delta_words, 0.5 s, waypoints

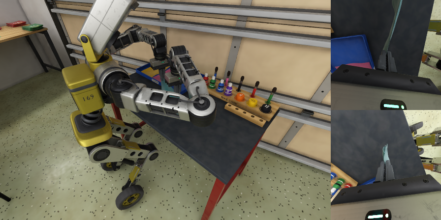R 45 480 663, 0 100 2, -91 1 -42, 2. L -29 483 828, 5 100 -1, -91 4 -42, 2. Base. Camera 648, -2 66 75, 100 3 0

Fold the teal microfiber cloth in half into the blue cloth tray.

R right 7 up 4 away 49 tipaway 3 cw 17 open 2 L right 59 up 3 away 64 tipaway 1 cw 17 tipright 6 open 2 B500500500
